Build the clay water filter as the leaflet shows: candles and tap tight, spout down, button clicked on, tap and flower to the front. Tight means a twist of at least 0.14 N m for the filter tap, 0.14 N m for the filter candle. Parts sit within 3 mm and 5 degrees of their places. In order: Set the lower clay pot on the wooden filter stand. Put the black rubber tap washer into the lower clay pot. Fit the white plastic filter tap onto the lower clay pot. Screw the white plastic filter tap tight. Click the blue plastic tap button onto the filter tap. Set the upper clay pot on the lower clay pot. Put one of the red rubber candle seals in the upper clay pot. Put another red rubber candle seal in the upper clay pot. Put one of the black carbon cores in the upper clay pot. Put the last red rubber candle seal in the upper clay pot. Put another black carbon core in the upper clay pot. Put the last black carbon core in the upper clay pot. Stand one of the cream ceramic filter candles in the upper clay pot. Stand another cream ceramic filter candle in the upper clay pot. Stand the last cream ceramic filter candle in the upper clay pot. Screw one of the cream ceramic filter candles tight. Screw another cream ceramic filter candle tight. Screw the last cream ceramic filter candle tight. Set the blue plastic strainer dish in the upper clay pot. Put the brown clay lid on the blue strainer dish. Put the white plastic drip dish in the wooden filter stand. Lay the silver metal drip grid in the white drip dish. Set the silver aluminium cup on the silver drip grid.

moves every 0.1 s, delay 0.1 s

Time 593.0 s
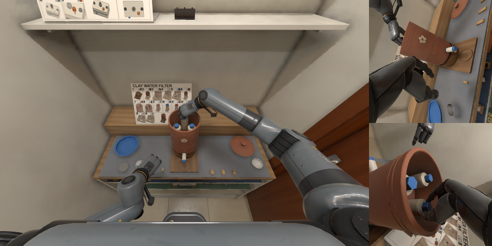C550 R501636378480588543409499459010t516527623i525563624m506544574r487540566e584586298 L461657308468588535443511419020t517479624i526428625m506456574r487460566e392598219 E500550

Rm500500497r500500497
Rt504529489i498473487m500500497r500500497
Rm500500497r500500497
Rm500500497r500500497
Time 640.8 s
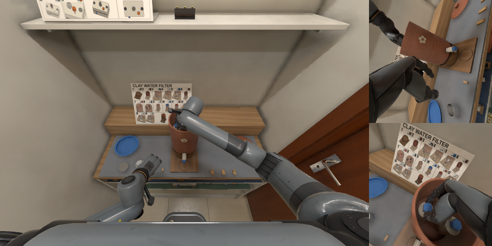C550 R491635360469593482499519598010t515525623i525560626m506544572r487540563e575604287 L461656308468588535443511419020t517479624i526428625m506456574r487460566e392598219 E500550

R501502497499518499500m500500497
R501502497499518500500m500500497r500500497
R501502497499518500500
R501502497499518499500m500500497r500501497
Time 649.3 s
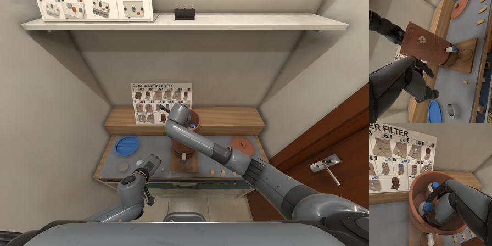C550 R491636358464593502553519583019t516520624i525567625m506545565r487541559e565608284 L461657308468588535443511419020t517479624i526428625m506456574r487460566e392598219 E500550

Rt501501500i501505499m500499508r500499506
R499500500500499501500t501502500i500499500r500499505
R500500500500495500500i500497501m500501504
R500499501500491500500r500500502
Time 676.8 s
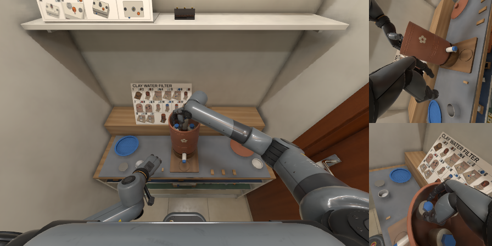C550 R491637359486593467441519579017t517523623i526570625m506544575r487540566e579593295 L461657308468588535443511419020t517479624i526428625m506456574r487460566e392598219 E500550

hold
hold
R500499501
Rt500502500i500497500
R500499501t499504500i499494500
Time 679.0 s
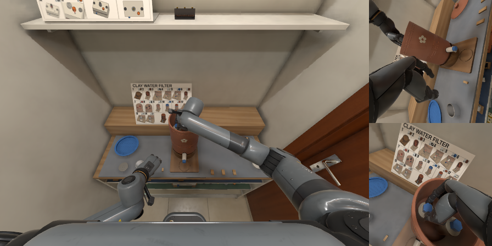C550 R491636359469593482498518598010t514525623i525559626m506544569r487540560e578601288 L461657308468588535443511419020t517479624i526428625m506456574r487460566e392598219 E500550

R502502497499517499500
R501502497499517499500
R501502497499518500500t505518496m500500497r500501498
R501502497498518500500
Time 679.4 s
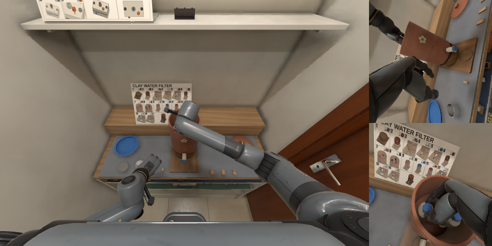C550 R491636359465593491523518596010t514525623i525559626m506544566r487541558e573604287 L461657308468588535443511419020t517479624i526428625m506456574r487460566e392598219 E500550

R500502497498518500500
R500502497499517499500e488503500
R499502497499514499500e490501501
R499502498499510500500
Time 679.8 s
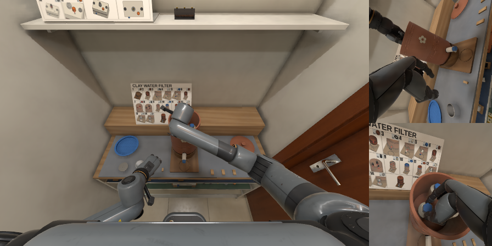C550 R491636359464593500547518586010t514525623i525559626m506544564r487542556e568606287 L461657308468588535443511419020t517479624i526428625m506456574r487460566e392598219 E500550

R499502498499505500500
Rt506518495m500501500r500501500
hold
hold
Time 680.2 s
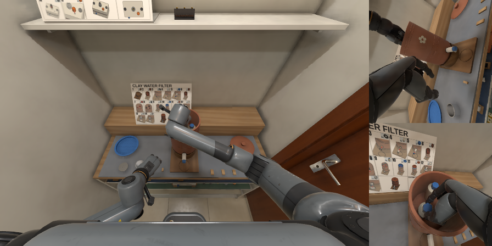C550 R491636359464593502553518583010t514525623i525559626m506544564r486543556e567606286 L461657308468588535443511419020t517479624i526428625m506456574r487460566e392598219 E500550

Rt503509498i499489496
Rt499500500i500499500m500499500r500499500
Rt500499500i500501500
Rt500498500i500502500
Rt500498500i500502500
Rt500497500i500502500
R500502500t501494500i501510498m500500504r500499504
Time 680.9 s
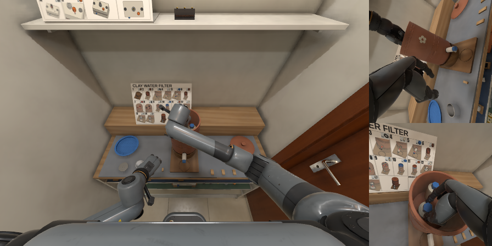C550 R491636359464593502553519583014t514522623i525562627m506544564r487542556e567606287 L461657308468588535443511419020t517479624i526428625m506456574r487460566e392598219 E500550

Rt502496500i501512498m500500506r500498506
Rt502499500i501511497m500499507r500498506
Rt502502500i500502499m500500506r500499506
R500500500500498500500t502503500i500497500m500500505
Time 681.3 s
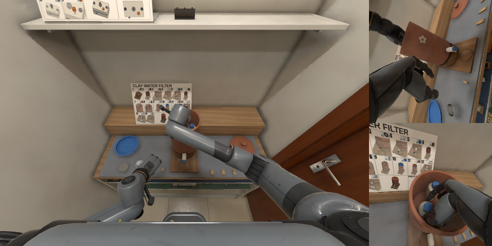C550 R491637359464593501552519583022t516519623i526573624m506543571r487540563e567606286 L461657308468588535443511419020t517479624i526428625m506456574r487460566e392598219 E500550

R500500500500493500500t501503500i500496501r500500503
R500500501500488500500t500503500m500501502
R501499502500484501500
R501499502500482501500
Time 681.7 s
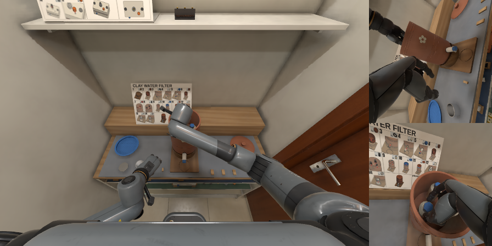C550 R491637359464593495538519591017t517523623i526569625m506544574r487540566e571605287 L461657308468588535443511419020t517479624i526428625m506456574r487460566e392598219 E500550

R500500501500481500500
R499500501500481500500r500500501
R499500502500481500500
R500500502500481500500
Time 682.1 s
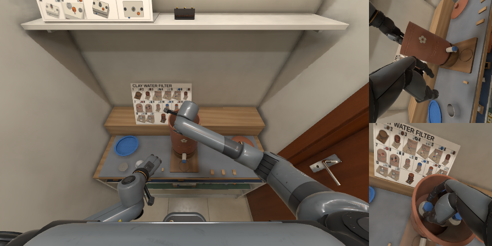C550 R491637359468593485510519598017t517523623i526569625m506544575r487540567e576602288 L461657308468588535443511419020t517479624i526428625m506456574r487460566e392598219 E500550

R500499502500481500500e511490506
R500499502500481501500e510489507
R500500502500481501500
R500500502500481500500
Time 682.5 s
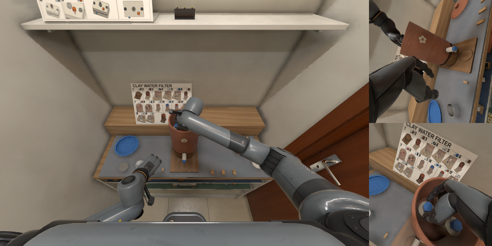C550 R491637359473593476481519596017t517523624i526569625m506544575r487540567e579598291 L461656308468588535443511419020t517479624i526428625m506456574r487460566e392598219 E500550

R499500502500482500500
R498500502500482500500
R498499501500481500500
R499500501500483500500
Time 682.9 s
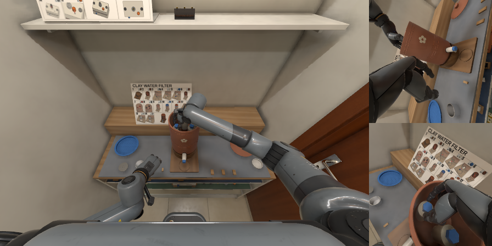C550 R491637360482593470454519587017t517523623i526569625m506544575r487540567e580594294 L461657308468588535443511419020t517479624i526428625m506456574r487460566e392598219 E500550

R500500501500487501500
R500500500500492501500
R500499500500497500500
hold
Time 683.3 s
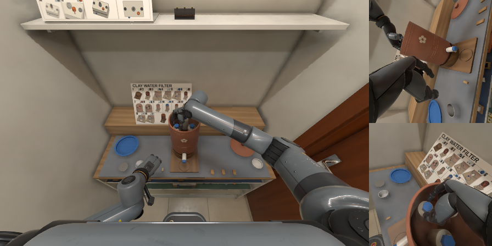C550 R491637360485593467443519580017t517523623i526569625m506544575r487540567e580592295 L461657308468588535443511419020t517479624i526428625m506456574r487460566e392598219 E500550

hold
Rt500505500i499496500
hold
Ri499496500
Rt500499500i499496500
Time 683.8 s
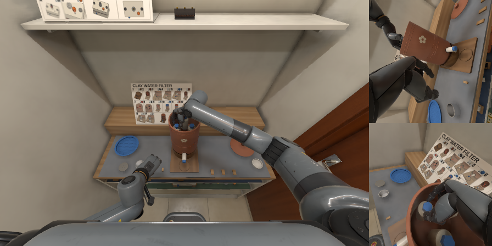C550 R491636360485593467443519580013t516525624i525566625m506544575r487540567e580592295 L461657308468588535443511419020t517479624i526428625m506456574r487460566e392598219 E500550

Ri499495500
hold
Ri499494500
Ri499493500
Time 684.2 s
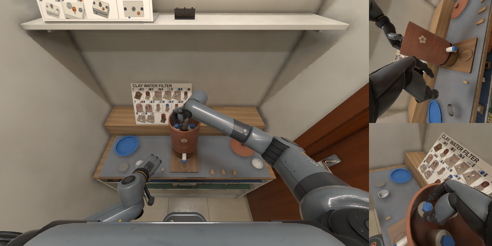C550 R491636360485593468443519580014t516523624i525564626m506544575r487540567e580592295 L461657308468588535443511419020t517479624i526428625m506456574r487460566e392598219 E500550

R501501499500503500500i499492499
R502501498500507500500i499490499
R502501498499512499500i499489499
R502501498499516499500i499488498
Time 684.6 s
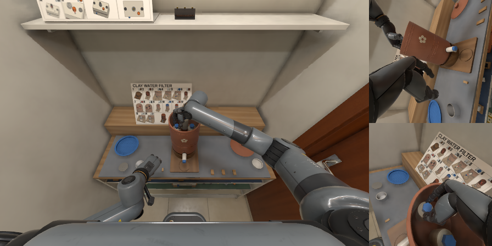C550 R491636360482593469451519585013t516523624i525561627m506544575r487540567e580594294 L461657308468588535443511419020t517479624i526428625m506456574r487460566e392598219 E500550

R503502498499519500500t501508499i499489496r500500499
R503502497500519500500t502515497i499485493m500500497r500500497
R502502496500519499500t503520495i499481491
R502502496499519499500m500500497r500500497
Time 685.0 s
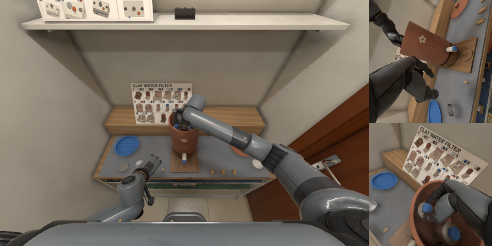C550 R491636360474593476477518596011t515524624i525560626m506544572r487540565e580598291 L461657308468588535443511419020t517479624i526428625m506456574r487460566e392598219 E500550

R502502497499519500500i498479492m500500497r500500497
R502502497499520500500m500500497r500500497e495507496
R501502497499520499500m500500497r500500497
R501502497499519499500
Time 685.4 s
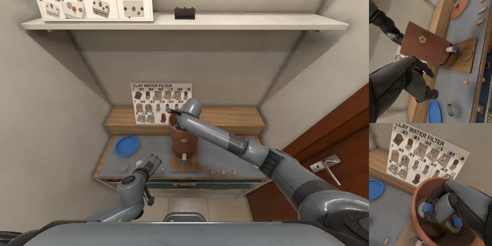C550 R491636359468593485507518598010t514525623i525559626m506544569r487540561e577601289 L461656308468588535443511419020t517479624i526428625m506456574r487460566e392598219 E500550

R501502497499519500500t505518496m500500497r500500497
R500502497499519500500
R500502497498519500500
R500502497498519500500m500500497r500501499
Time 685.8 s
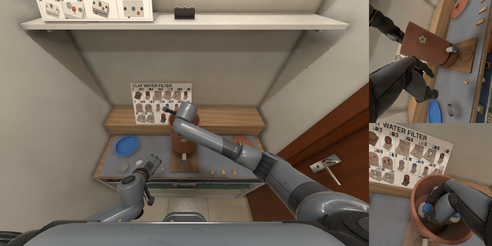C550 R491636359464593494534519592010t514525624i525559626m506544566r487540558e572604287 L461656308468588535443511419020t517479624i526428625m506456574r487460566e392598219 E500550

R499502497499517499500
R499503497499514499500
R499503498499509500500m500501499r500501499
hold
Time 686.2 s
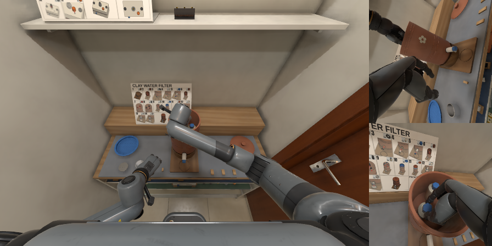C550 R491636359464593502552518583010t514525624i525559626m506544563r487541558e567606286 L461656308468588535443511419020t517479624i526428625m506456574r487460566e392598219 E500550

hold
Rt505514497i499484494r500501500
Rt502505499i500495498r500501500
Rt500499500i500501500r500499500
Rt500499500i500501500r500499500
Rt500498500i500502500
Rt500498500i500502500
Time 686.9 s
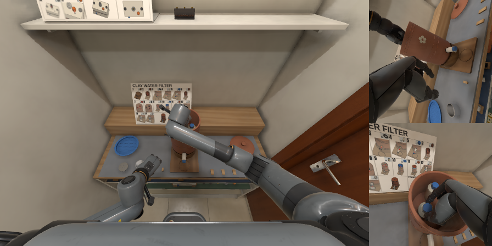C550 R491636359464593502553519583014t514523624i525561626m506545563r487541557e567606286 L461656308468588535443511419020t517479624i526428625m506456574r487460566e392598219 E500550

Rt501495500i501507500m500499502r500500502
Rt501494500i501513499m500499506r500499505
Rt502497500i501513498m500498507r500499505
Rt502501500i501508498m500499507r500499506
R500499500500499500500t502503500i500499500m500500506r500500505
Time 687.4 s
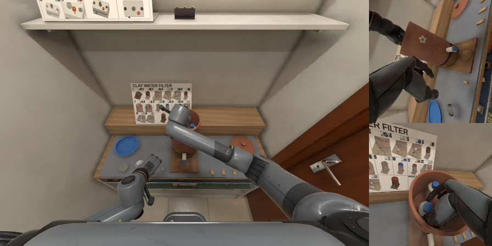C550 R491637359464593501553519583023t515518624i526573625m506543569r487540562e567606286 L461656308468588535443511419020t517479624i526428625m506456574r487460566e392598219 E500550

R500499500500496500500r500500504
R500499501500491500500t501503500i500496501e509495503
R500500501500486500500t500503500m500500501
R500500502500484500500m500500501
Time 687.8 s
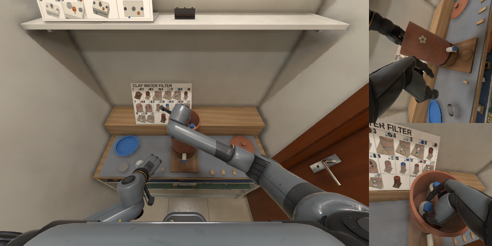C550 R491637359464593498544519588019t517522624i526570625m506544574r487540566e570605287 L461656308468588535443511419020t517479624i526428625m506456574r487460566e392598219 E500550

R501500502500483500500
R500499502500482501500
R500500501500482501500
R500500501500483500500
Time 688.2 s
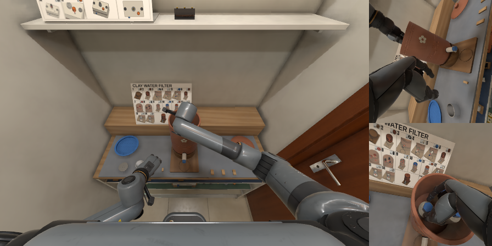C550 R491637359466593488519519596017t517523624i526570625m506544575r487540566e575603288 L461656308468588535443511419020t517479624i526428625m506456574r487460566e392598219 E500550

R500499502500483500500
R500499502500482500500
R499500502500482500500e509490506
R500500502500483500500
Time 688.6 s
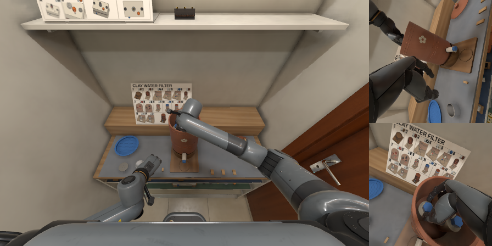C550 R491637359471593480493519598018t517522624i526570625m506544575r487540566e579599290 L461656308468588535443511419020t517479624i526428625m506456574r487460566e392598219 E500550

R500500502500483501500t500502500
R499500502500483501500
R499500502500482500500
R498499501500482500500
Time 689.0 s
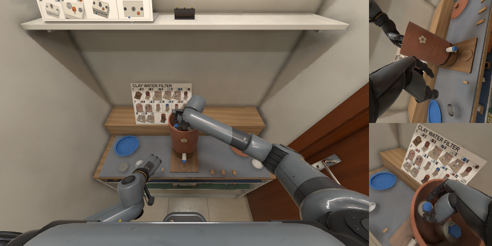C550 R491637360477593473467519592017t517523624i526570625m506544575r487540566e580595293 L461656308468588535443511419020t517479624i526428625m506456574r487460566e392598219 E500550

R499500501500483500500
R499499501500484500500
R499500501500486500500t500501499
R499500500500490500500
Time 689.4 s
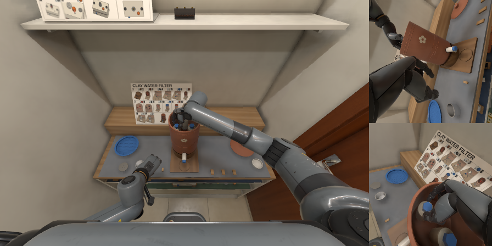C550 R491636360485593468444519581016t517524624i526570625m506544575r487540566e580592296 L461656308468588535443511419020t517479624i526428625m506456574r487460566e392598219 E500550

R500500500500495500500t500500499
Rt499500500
Rt500500501
Rt500501501i500496500
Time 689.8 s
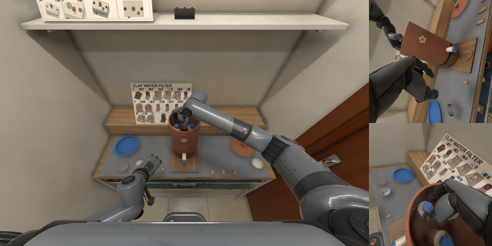C550 R491637360487593467439519577016t517523624i526570625m506544575r487540566e579591296 L461656308468588535443511419020t517479624i526428625m506456574r487460566e392598219 E500550

Rt500504500i499493499
Rt500506500
Rt500501500i499494500
hold
Ri499494500
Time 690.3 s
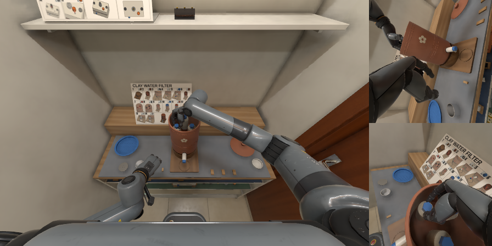C550 R491636360487593467439519577013t516524624i525564626m506544575r487540566e579591296 L461656308468588535443511419020t517479624i526428625m506456574r487460566e392598219 E500550

R500501500499501500500i499492499
R501501499499504500500i499491499
R501501499500509500500i499490499
R502501498500514499500i499489498
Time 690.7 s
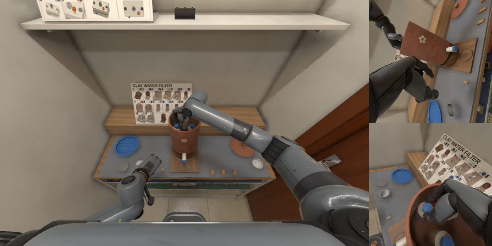C550 R491636360484593468444518581013t516523624i525561627m506544575r487540566e580592295 L461657308468588535443511419020t517479624i526428625m506456574r487460566e392598219 E500550

R503502498500517499500t501506499i499491497
R503502497499517500500t502512498i499486495m500500498r500500499
R503502497499518500500t502518496i498481492m500500497r500500497
R502502497499518499500t503519495i498478491e500506495
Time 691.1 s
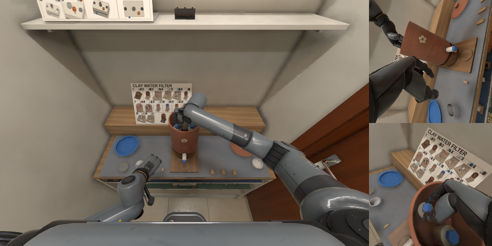C550 R491636360476593473467518593011t515524624i525560626m506544573r487540565e581596292 L461656308468588535443511419020t517479624i526428625m506456574r487460566e392598219 E500550

R502502497499518499500t503519495i498478491m500500497r500500497
R502503497499518499500t504519495m500500497r500500497
R502503497499518499500t505518496m500500497
R502503497499518499500m500500497r500500497
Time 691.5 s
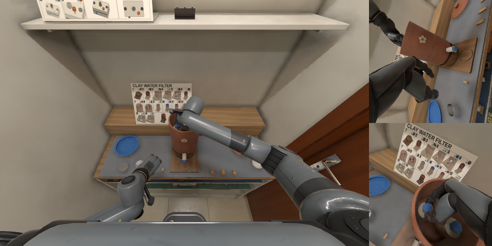C550 R491636360470593480493518598010t513525624i525559626m506544570r487540561e579599290 L461656308468588535443511419020t517479624i526428625m506456574r487460566e392598219 E500550

R501503497499518500500
R501503497499518500500m500500497r500501497
R501503497499518499500
R500503497498518499500t506519495m500500497r500501498
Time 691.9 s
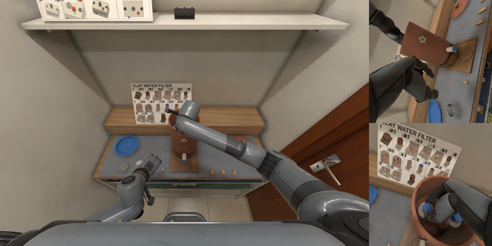C550 R491636359465593490520518596010t514525624i525559626m506544566r487541558e575602288 L461656308468588535443511419020t517479624i526428625m506456574r487460566e392598219 E500550

R500503497498518500500
R500503497499518500500
R500503497499517499500m500501498r500501499e488503500
R499503497498514499500
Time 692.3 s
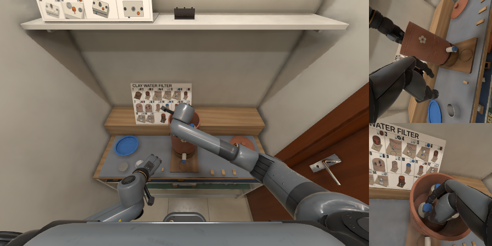C550 R491636359464593499544518588010t514525624i525559626m506544564r487542557e570605287 L461656308468588535443511419020t517479624i526428625m506456574r487460566e392598219 E500550

R499503498498510500500
R499503498499505500500
R499503498499502500500
hold
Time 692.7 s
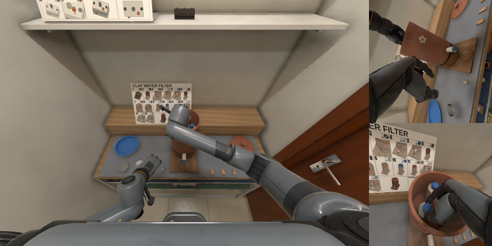C550 R491636359464593503553518583010t514525624i525559626m506545563r486542557e568605287 L461656308468588535443511419020t517479624i526428625m506456574r487460566e392598219 E500550

hold
Rt503510498i499489496
Rt500501500i500501500
Rt500499500
Rt500498500i500502500
Rt500498500i500502500
Rt500497500i500503500
Rt501493500i501511499m500499504r500499504
Rt502496500i501512498m500500506r500499505
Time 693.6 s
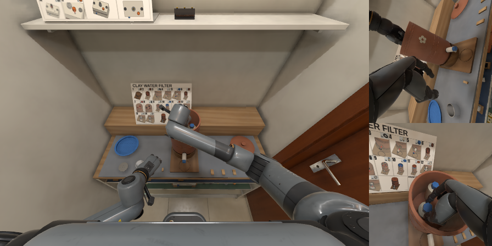C550 R491636359464593502553519583015t514522624i525562626m506545563r486542557e568605287 L461656308468588535443511419020t517479624i526428625m506456574r487460566e392598219 E500550

Rt502500500i501511498m500500506r500500506
Rt502503500i500502500m500500506r500499506
R500499500500497500500t502504500i500498501m500500505
R500499501500493500500i499496501m500500505r500499503
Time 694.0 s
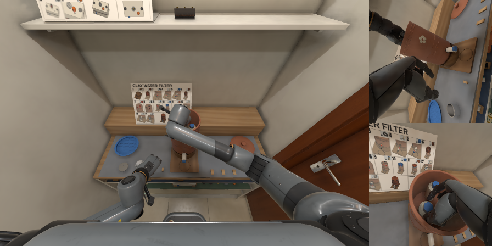C550 R491637358464593501552519583021t516521624i526573625m506544571r487541564e568605287 L461656308468588535443511419020t517479624i526428625m506456574r487460566e392598219 E500550

R500500502500488500500i500497500m500500503
R500500502500484500500t500501500r500500501
R501500502500482500500
R500500501500481501500
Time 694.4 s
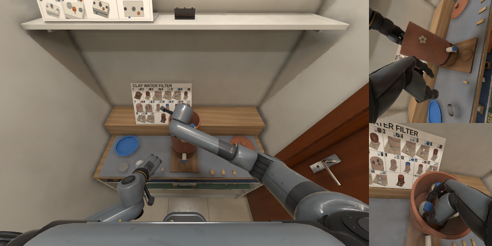C550 R491637359465593494535519592017t517523624i526570625m506544575r487540566e573604288 L461656308468588535443511419020t517479624i526428625m506456574r487460566e392598219 E500550

R500500501500481501500e514492504
R500499502500482500500
R499499502500482500500
R499500502500482500500
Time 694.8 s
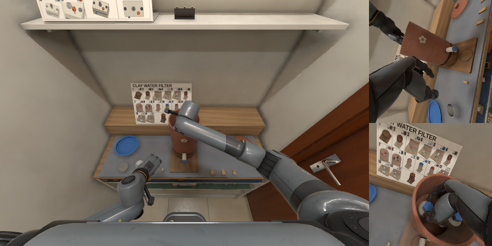C550 R491637359468593484507519598017t517523624i526569625m506544575r487540566e577600289 L461656308468588535443511419020t517479624i526428625m506456574r487460566e392598219 E500550

R500500502500482500500
R500499502500481501500
R500499502500481501500
R500500502500482500500t500502500
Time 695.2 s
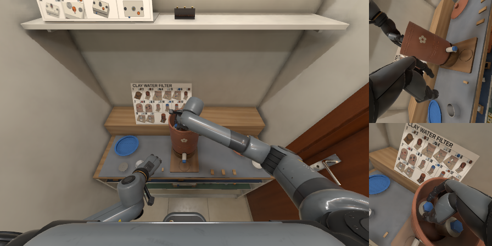C550 R491637359474593476479519596018t517522624i526569625m506544575r487540566e580597292 L461656308468588535443511419020t517479624i526428625m506456574r487460566e392598219 E500550

R499500502500482500500
R498500501500482500500t500501500
R499500501500484500500
R499499500500487500500
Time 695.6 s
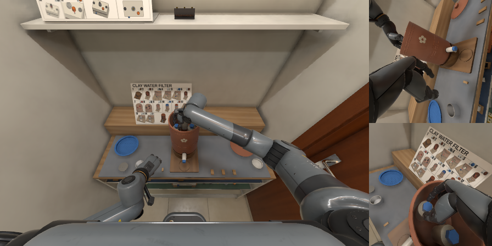C550 R491637360482593469453519586017t517524624i526569625m506544575r487540566e580593295 L461656308468588535443511419020t517479624i526428625m506456574r487460566e392598219 E500550

R500499501500492500500
hold
hold
hold
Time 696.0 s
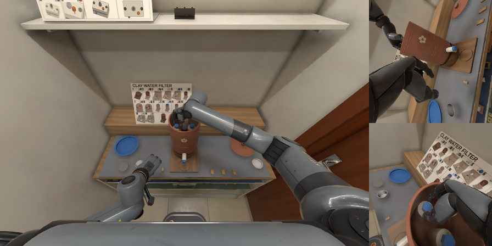C550 R491636360485593468445519581017t517524624i526569625m506544575r487540566e580592296 L461656308468588535443511419020t517479624i526428625m506456574r487460566e392598219 E500550

Rt500501500i500494500
hold
Ri499494500
Ri499494500
Ri499493499
Ri499492499
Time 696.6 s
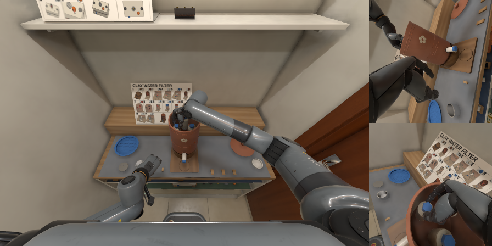C550 R491636360485593468445519581014t517523624i525564626m506544575r487540566e580592295 L461656308468588535443511419020t517479624i526428625m506456574r487460566e392598219 E500550

Ri499491499
Ri499491499
R501501498499502500500i499490498
R501502498499507500500t500504499i499489498
R502502497500512500500t501510498i499488496m500500499
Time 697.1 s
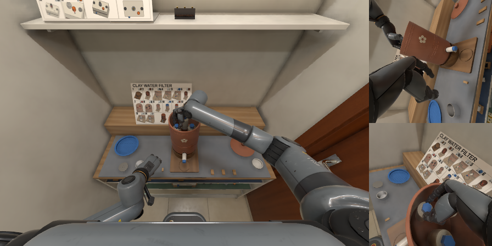C550 R491636360483593468447519583013t516522624i525561627m506544575r487540566e580592295 L461656308468588535443511419020t517479624i526428625m506456574r487460566e392598219 E500550

R503502497500516499500t502516496i499483493m500500497r500500497e503505494
R503502497499518499500t503520495i498479491
R503502497499519500500m500500497r500500497
R502502497499519500500t504518496m500500497r500500497
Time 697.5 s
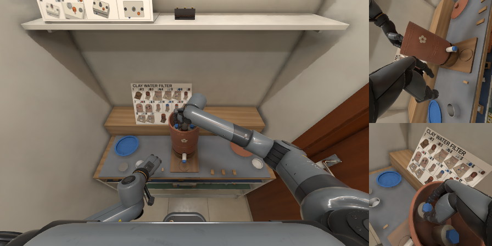C550 R491636360476593474469518593011t514525623i525560626m506544572r487540564e581596292 L461657308468588535443511419020t517479624i526428625m506456574r487460566e392598219 E500550

R502502497499519499500m500500497r500500497
R502503497499519499500m500500497r500500497
R501503497499519499500
R501503497498519499500m500500497r500501497
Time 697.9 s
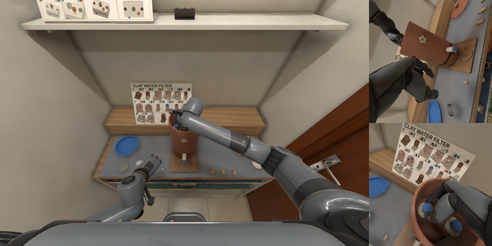C550 R491636360469593482496518598010t514525624i525559626m506544568r487540560e579600289 L461657308468588535443511419020t517479624i526428625m506456574r487460566e392598219 E500550

R501503497498519499500
R501503497499519499500
R500503497499519500500t506518496m500500497r500501498e489505499
R500503497498519500500
